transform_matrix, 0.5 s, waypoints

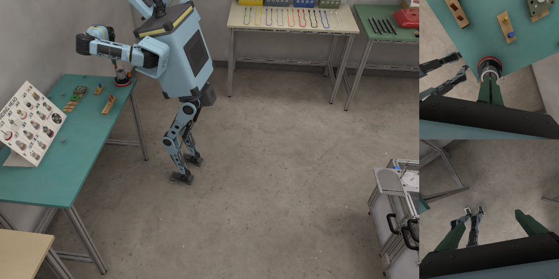R 330 -332 992, -1 1 -100, 0 -100 -1, 110. L 424 69 1001, 0 1 -100, 88 -47 0, 2. Base. Camera -827 1626 2107, 25 -67 -70, -94 -34 -2
right matrix: 1.000 0.000 -0.005 0.330 0.000 -1.000 0.011 -0.332 -0.005 -0.011 -1.000 0.992; gripper: 0.110
left matrix: 0.473 0.881 0.000 0.424 0.881 -0.473 0.006 0.069 0.005 -0.003 -1.000 1.001; gripper: 0.002
base: 0.000 0.000 0.000

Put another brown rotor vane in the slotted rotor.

right matrix: 1.000 0.000 -0.005 0.330 0.000 -1.000 0.012 -0.332 -0.005 -0.012 -1.000 0.992
left matrix: 0.426 0.905 0.000 0.428 0.905 -0.426 0.007 0.055 0.006 -0.003 -1.000 0.995; gripper: 0.000
